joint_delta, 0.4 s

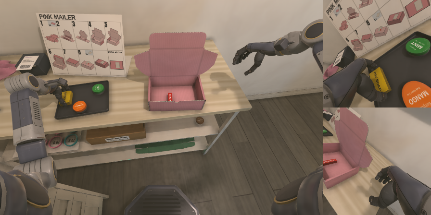R joints 59 78 -70 65 97 -69 -24, 599 -335 179, -1 21 -98, 89 45 9, 51, tips 15 14 124, 21 80 125, 4 80 125, -13 81 122, -28 83 109. L joints 54 41 -32 72 27 -71 -9, 560 475 23, 0 0 -100, -97 -23 0, 69, tips 15 -3 125, 23 -87 126, 6 -87 125, -10 -41 58, -21 -40 53. Torso joints 584. Base. Head 0 55. Camera 106 0 593, 57 0 -82, 0 -100 0

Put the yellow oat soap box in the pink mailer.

R500499500501500500500501t500500500i499500500m500499500r500500500l499501500 L506540497534516439524485t501475499i499514500m500512499r499499499l500499499 B500500500
